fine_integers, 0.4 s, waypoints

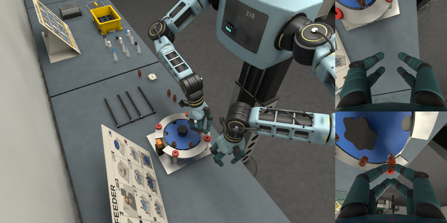R 318 110 977, -12 32 -94, -93 -37 0, 9, tips 18 -12 131, 19 13 130, -19 5 130, -19 -7 131. L 352 281 1031, 0 0 -100, -95 31 0, 28, tips 19 22 131, 19 -22 132, -19 -22 131, -19 22 131. Base. Camera 718 538 1753, -31 -57 -76, -87 50 -2
31799,11004,97655,-24084,16354,4248,854,1840,-1183,13072,1857,1291,13038,-1857,515,13050,-1857,-691,13083,35158,28101,103086,18435,-25390,-28,2809,1889,2205,13111,1857,-2224,13167,-1857,-2171,13145,-1857,2170,13137,0,0,0

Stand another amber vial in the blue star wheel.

31660,10991,97331,-24083,16357,4250,0,1848,-762,12914,1857,577,12775,-1857,-136,12740,-1857,-26,12772,35153,28101,103087,18431,-25386,-43,2846,1890,2189,13107,1857,-2311,13164,-1857,-2140,13145,-1857,2119,13138,11,5,-4
